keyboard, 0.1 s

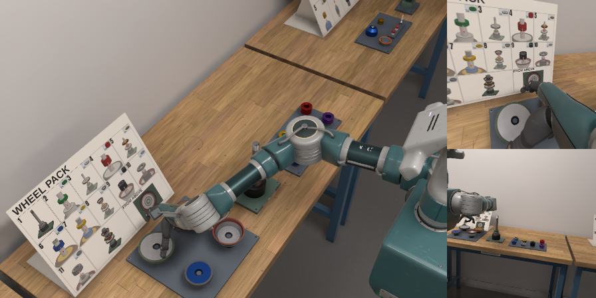R -196 1158 781, -40 89 -20, -33 6 94, 96, tips 15 -17 121, 29 107 120, 4 127 121, -15 127 113, -23 26 72. Base. Camera 1244, -1 73 69, 100 2 0

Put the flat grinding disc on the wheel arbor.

> f4
